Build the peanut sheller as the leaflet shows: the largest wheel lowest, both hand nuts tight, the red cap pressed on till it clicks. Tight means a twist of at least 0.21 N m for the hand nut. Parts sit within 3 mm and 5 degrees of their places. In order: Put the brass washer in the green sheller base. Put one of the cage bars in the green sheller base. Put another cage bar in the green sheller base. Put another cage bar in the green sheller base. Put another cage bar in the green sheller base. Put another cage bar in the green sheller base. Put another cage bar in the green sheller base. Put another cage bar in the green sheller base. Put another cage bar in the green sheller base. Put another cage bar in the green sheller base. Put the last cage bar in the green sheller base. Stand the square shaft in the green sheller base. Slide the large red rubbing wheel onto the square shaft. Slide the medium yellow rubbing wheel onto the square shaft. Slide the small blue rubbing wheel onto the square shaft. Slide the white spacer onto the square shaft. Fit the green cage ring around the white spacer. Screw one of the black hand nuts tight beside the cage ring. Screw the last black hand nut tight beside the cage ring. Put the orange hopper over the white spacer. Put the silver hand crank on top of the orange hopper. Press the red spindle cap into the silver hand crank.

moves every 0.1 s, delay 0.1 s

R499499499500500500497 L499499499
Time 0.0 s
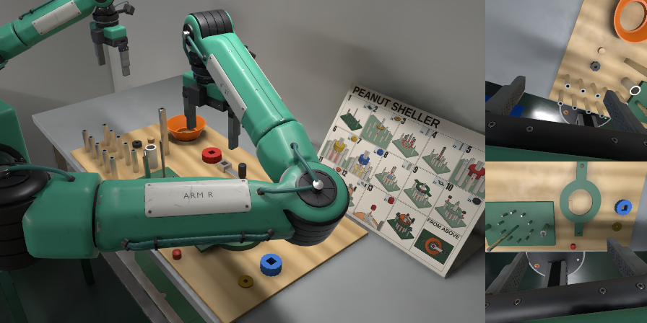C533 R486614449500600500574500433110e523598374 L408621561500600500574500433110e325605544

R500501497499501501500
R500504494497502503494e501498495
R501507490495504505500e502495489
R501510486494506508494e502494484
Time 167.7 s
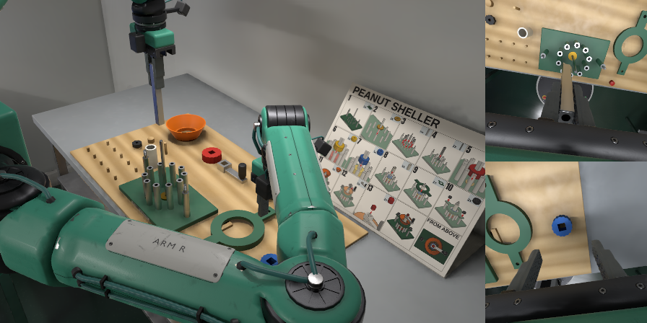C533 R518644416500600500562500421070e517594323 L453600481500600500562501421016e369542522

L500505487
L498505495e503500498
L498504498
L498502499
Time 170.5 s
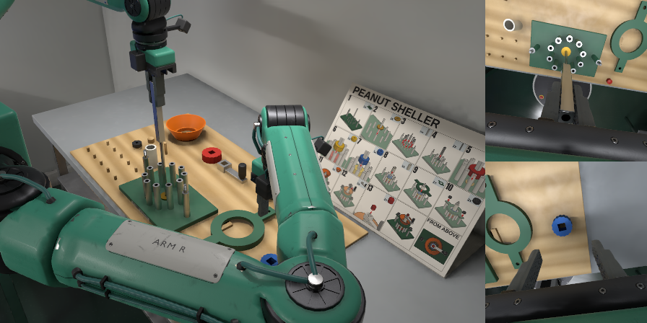C533 R518644416500600500562500421070e517594323 L454607475500600500562500421016e373543520

L498501500
L498501500
L498502500
L498504500
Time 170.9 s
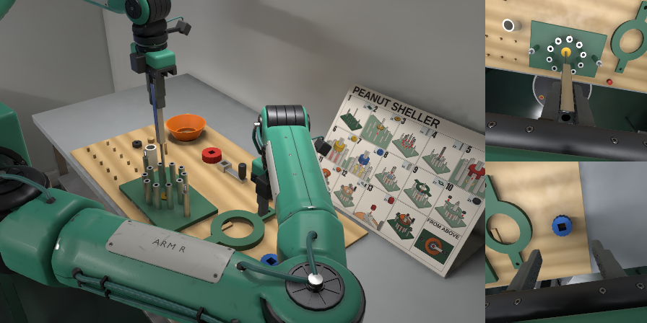C533 R518644416500600500562500421070e517594323 L454608475500600500562500421016e373543520

L498505500
L498504500
L498504499
L498504499
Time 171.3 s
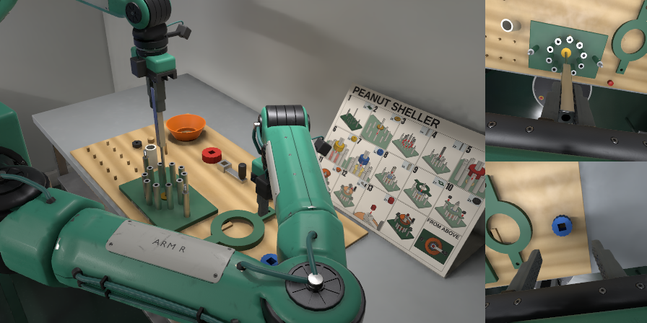C533 R518644416500600500562500421070e517594323 L454611475500600500562500421016e373545521

L498504500
L498504500
L498504501
L498504501
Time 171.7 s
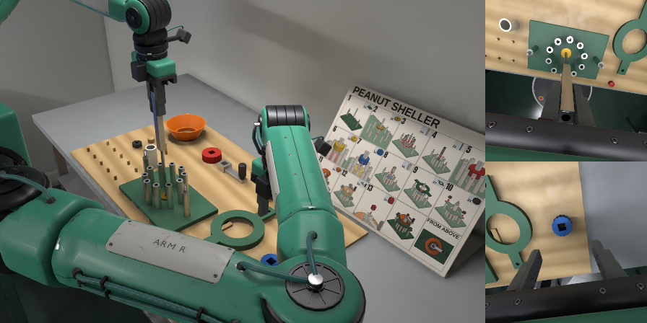C533 R518644416500600500562500421070e517594323 L454613475500600500562500421016e374546522

L498505501
L498505500e503500499
L498504500
L498504501
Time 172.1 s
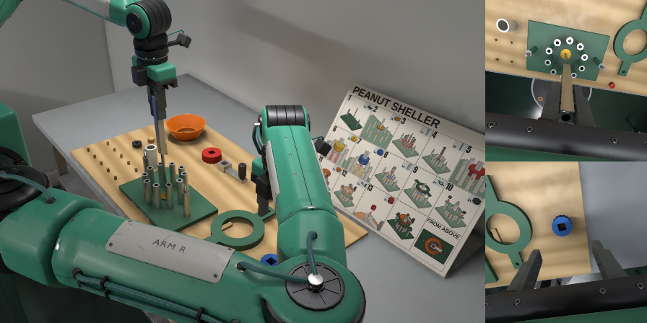C533 R518644416500600500562500421070e517594323 L454616475500600500562500421016e374547522

L498504501
L498504501
L498505501
L498505501
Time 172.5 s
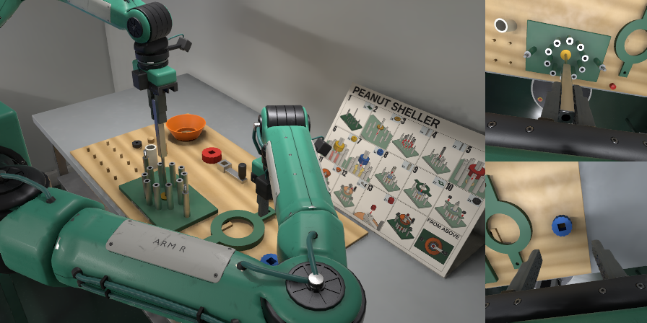C533 R518644416500600500562500421070e517594323 L454618475500600499562499421016e374547522

L498504501
L498504501
L498504500
L498504500
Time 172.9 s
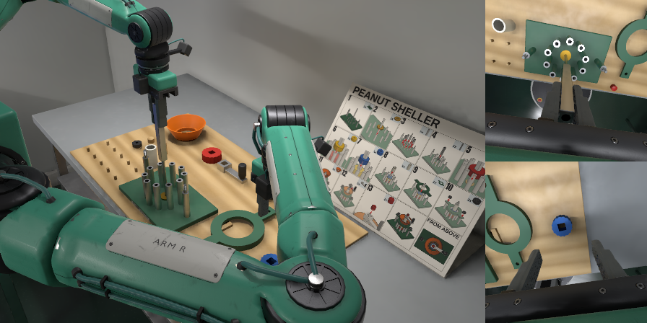C533 R518644416500600500562500421070e517594323 L454620475500600499562499421016e375549523

L498505500
L498505501
L498505501
L499504500
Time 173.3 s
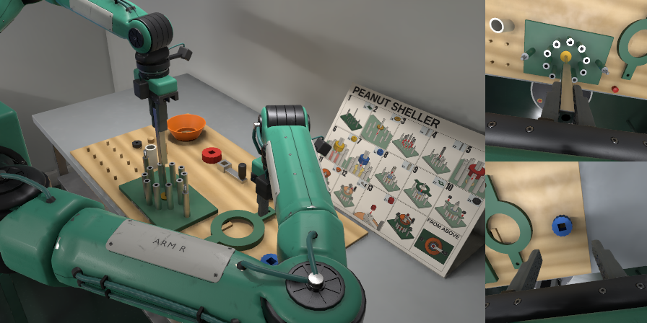C533 R518644416500600500562500421070e517594323 L454623475500600500562500421016e376550523

L499505500
L499504500
L498504500
L498504500
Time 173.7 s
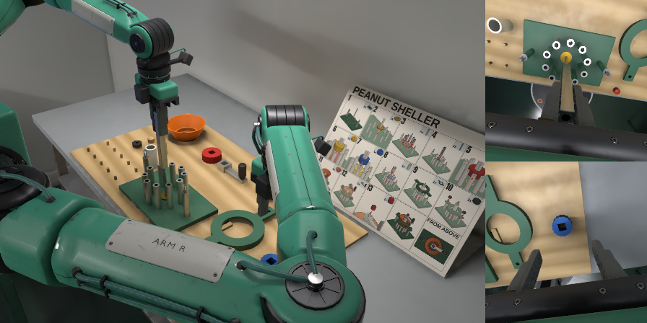C533 R518644416500600500562500421070e517594323 L454626475500600500562500421016e377551523

L499504500
L499504501e502501499
L499504500
L498504500
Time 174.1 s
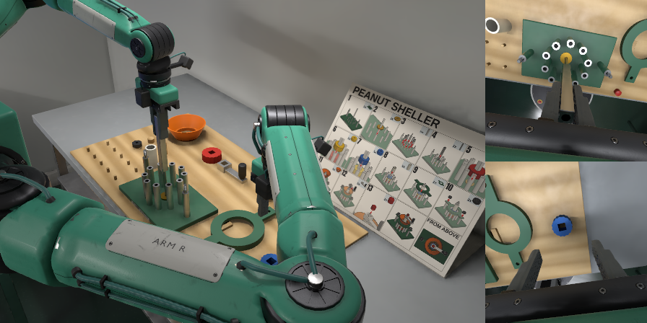C533 R518644416500600500562500421070e517594323 L454628475500600500562500421016e377552523

L498505500
L498504500
L498504500
L498504500
